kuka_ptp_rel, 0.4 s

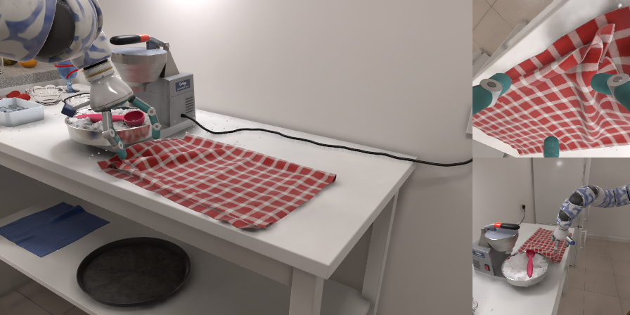R joints -13 -4 30 36 41 -39 29, 495 -208 81, 19 -32 -93, 92 38 6, 89, tips 0 -53 147, 45 26 147, -45 26 147. Torso joints 824. Camera -137 -893 406, 78 51 -36, 56 -83 3

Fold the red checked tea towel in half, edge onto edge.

PTP_REL {A1 7.10, A2 1.67, A3 1.04, A4 -0.59, A5 13.56, A6 1.06, A7 3.68}
GRIP(89.7)
